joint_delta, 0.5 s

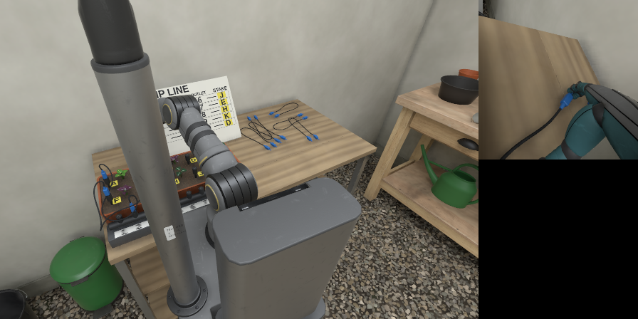R joints -9 62 11 66 -1 28 -21, 602 192 843, -16 -10 -98, 81 55 -19, 81, tips 13 -31 89, 18 111 89, 3 111 91. Torso joints 591. Base. Camera -334 156 1544, 71 -32 -63, -40 -91 0

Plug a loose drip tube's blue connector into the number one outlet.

R530493532510490539431500t500500500i500499501m501500500 B500500500
